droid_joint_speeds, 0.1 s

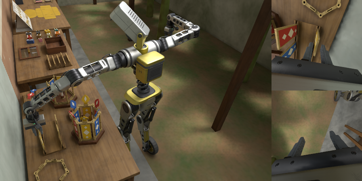R joints 50 109 -46 101 103 -93 -16, 282 -542 363, 0 0 -100, -23 97 0, 77. L joints 54 103 -114 42 145 -62 -91, 43 775 183, -1 0 -100, 23 97 0, 24. Torso joints 476. Base. Camera -952 873 1233, 59 -51 -63, -62 -78 5

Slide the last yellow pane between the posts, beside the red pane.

[0.00, 0.00, 0.00, 0.00, 0.00, 0.00, 0.00, 0.30, 0.18, -0.18, -0.44, -0.15, 0.30, 0.11, -0.13, 0.79, 0.000, 0.000, 0.000, 0.00]
